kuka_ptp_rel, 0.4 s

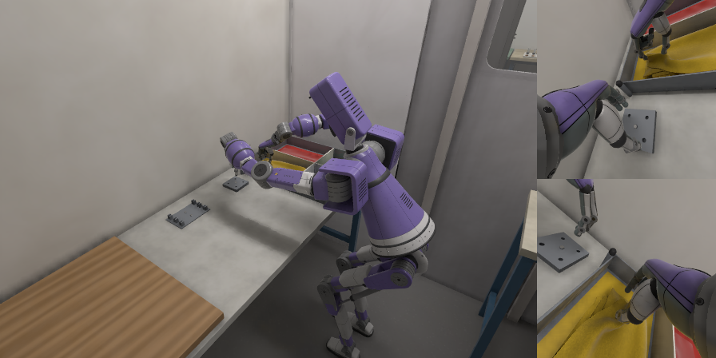R joints 128 37 -102 86 63 -55 54, 670 -135 883, 4 -1 -100, 99 12 4, 24, tips 15 19 124, 15 74 125, 7 44 74, -10 41 66. L joints 113 11 -53 41 73 -77 -32, 700 67 905, -6 8 -100, -58 81 10, 70, tips 15 -4 125, 21 -89 125, 4 -89 125, -13 -90 122. Torso joints 332. Base. Camera -335 1154 1760, 52 -68 -52, -80 -60 -2

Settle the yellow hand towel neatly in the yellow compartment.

R: PTP_REL {A1 -0.51, A2 3.64, A3 2.11, A4 -1.05, A5 8.90, A6 7.42, A7 -21.94}
R: GRIP(24.5)
L: GRIP(69.9)
